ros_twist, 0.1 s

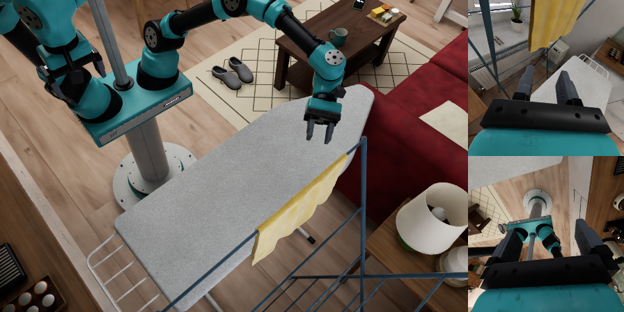R 470 -245 1394, 0 0 -100, 0 -100 0, 94. L 838 222 1166, 60 -75 -26, -77 -64 7, 41. Camera 1168 -358 2008, -43 35 -83, 63 78 0

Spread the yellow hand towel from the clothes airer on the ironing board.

right_twist: {linear: {x: 0.000, y: 0.000, z: 0.000}, angular: {x: 0.00, y: 0.00, z: 0.00}}
right_gripper: {position: 0.094}
left_twist: {linear: {x: 0.166, y: -0.031, z: -0.116}, angular: {x: -0.16, y: -0.45, z: -0.25}}
left_gripper: {position: 0.041}
